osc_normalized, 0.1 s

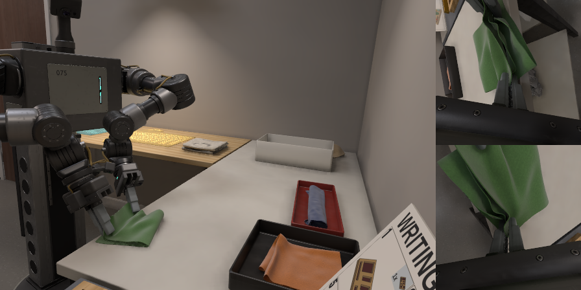R 553 -201 799, 49 17 -86, 84 18 51, 5. L 516 -85 798, 70 -27 -67, -63 23 -75, 3. Base. Camera 1117 -581 1161, -54 81 -22, 82 57 5

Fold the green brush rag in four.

[0.000, 0.000, 0.000, 0.000, 0.000, 0.000, 1.00, 0.000, 0.000, 0.000, 0.000, 0.000, 0.000, 0.95, 0.000, 0.000, 0.000]
